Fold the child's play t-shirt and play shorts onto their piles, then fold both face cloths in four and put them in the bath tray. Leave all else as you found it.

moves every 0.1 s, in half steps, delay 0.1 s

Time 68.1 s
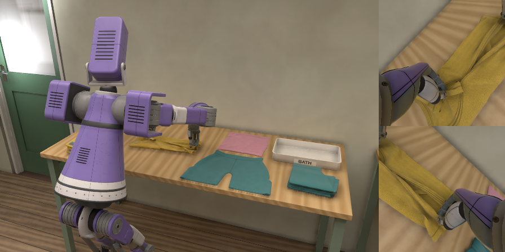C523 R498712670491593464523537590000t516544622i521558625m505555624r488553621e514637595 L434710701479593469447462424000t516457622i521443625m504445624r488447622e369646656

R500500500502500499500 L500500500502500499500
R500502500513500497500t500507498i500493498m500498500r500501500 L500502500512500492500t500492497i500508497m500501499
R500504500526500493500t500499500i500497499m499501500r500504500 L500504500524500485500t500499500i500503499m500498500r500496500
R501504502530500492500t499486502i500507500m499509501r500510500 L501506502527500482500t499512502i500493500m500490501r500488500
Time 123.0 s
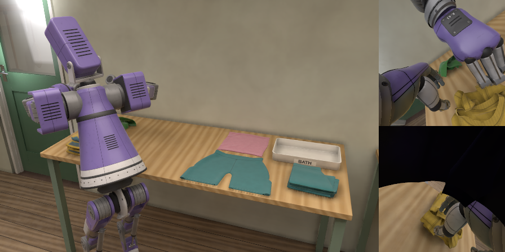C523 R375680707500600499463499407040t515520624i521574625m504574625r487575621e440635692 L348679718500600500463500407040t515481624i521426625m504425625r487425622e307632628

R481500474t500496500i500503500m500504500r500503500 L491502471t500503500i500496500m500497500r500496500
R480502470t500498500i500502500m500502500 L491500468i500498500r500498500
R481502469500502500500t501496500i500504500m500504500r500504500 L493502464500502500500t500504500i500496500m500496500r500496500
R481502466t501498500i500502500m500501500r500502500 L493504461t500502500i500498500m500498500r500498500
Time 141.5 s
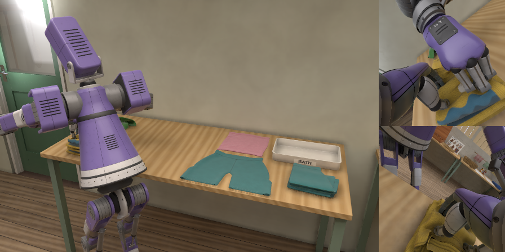C523 R355699671500600500461500408035t515519625i521568625m504569625r488564622e434649688 L334699681500600500462500408034t515478624i521429626m504430625r487436622e283643597

R490504479 L490506479
R491504481e493500501 L490506482
R491506481e494498502 L490506482e492494488
R493506482e494502500 L493506482e492492488
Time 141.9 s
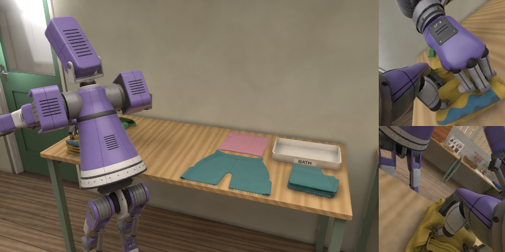C523 R354699668500600500461500408035t515518625i521568625m504569625r488564621e432649688 L332699677500600501461501408034t515478624i521429626m504430625r487436622e281643593

R495504485 L493506485
R495504488 L492504488
R496498493 L495498491
R499490496 L498490494
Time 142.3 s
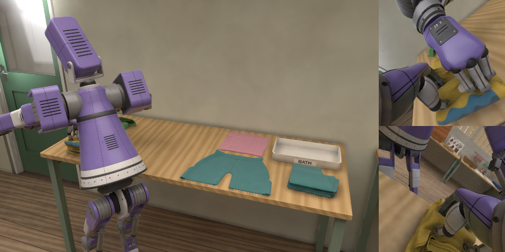C523 R353699666500600500461500408035t515518625i521568625m504569624r488564621e432649688 L331699675500600500461500408034t515478624i521429626m504430625r487436622e279642591

R500484500 L500482500
R500478503t500503500 L501478504
R501474504 L504476505m500501500
R502474509 L505476506t500502500i500496500m500495500r500489500
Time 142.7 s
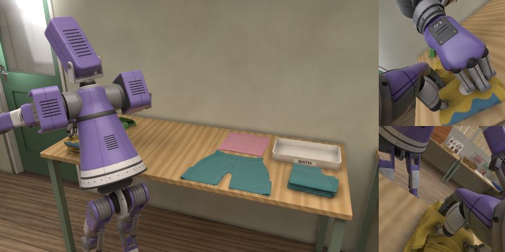C523 R353695666500600500461500408032t515521624i521569625m504570625r488565622e431648689 L331695675500600500462500408033t515479624i521431625m504431625r487436622e279640591

R505476512t500498500i500504501m500503501r500504500 L506474510t500507500i500490500m500489500r500485500
R506474513t500499500i500503501r500506500 L506474516t500501500i500496500m500496500r500491500
R507474518t500493500i500509500m500508500r500512500 L507476518t500505500i500494500m500494500r500492500
R509478519t500499500i500502500m500502500r500506500 L509478519t500502500i500498500m500499500r500497500
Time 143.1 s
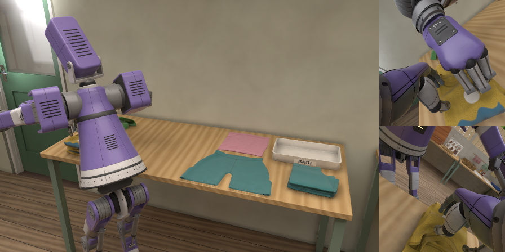C523 R354689668500600500461500408036t515521625i521572626m504572626r488569622e432645690 L332689677500600500462500408044t515482624i521424625m504424625r487424622e279638594

R509482519t500494500i500506500m500506500r500508500 L508480522t500504500i500496500m500496500r500495500
R507484520t500499500i500501500m500501500r500502500 L509484519t500502500i500499500m500499500r500499500
R509486519t500496500i500504500m500504500r500505500 L507486518
R507490515 L506490516
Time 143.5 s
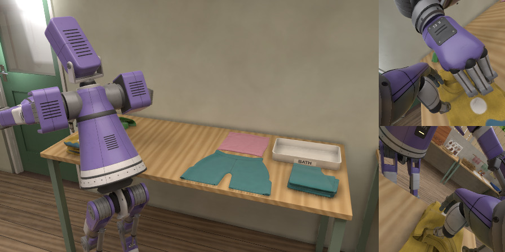C523 R356685673500600500461500408046t515516625i521577626m504577626r488577622e434643690 L334685682500600500462499408050t515486624i521421625m504421625r487420622e281636598

R504496507r500502500
L501500502
hold
hold
R504502505498500501500 L502502509
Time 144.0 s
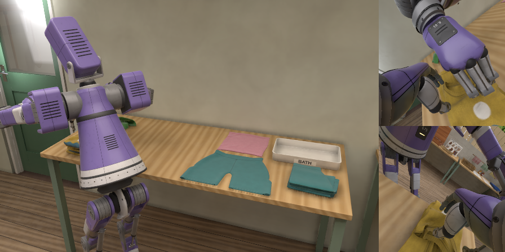C523 R356684674500600500461500408050t515514625i521579626m504580626r488580622e434642691 L335684683500600500462500408050t515486624i521421625m504421625r487420622e282635600

R509506511497500503500 L506504519498500501500i500499500m500499500
R512510514496500501500 L507504523
R513510515494500502500 L507506526497500500500r500499500
R513512515494500502500 L507510526497500500500
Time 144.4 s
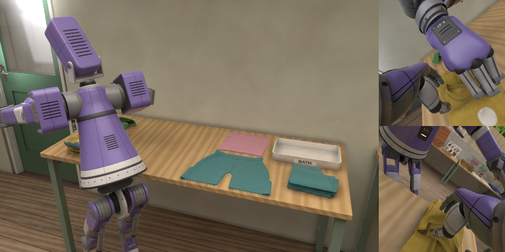C523 R358685676499600497461497408050t515514625i521579626m504580626r488580622e436643690 L336685687499600499462498408051t515486624i521420625m504420625r487420622e284635603

R512514516496500501500 L505512524498500501500
R509516511496500501500 L505514522498500501500
R507516508 L505518515498500501500
R504520505 L502520509
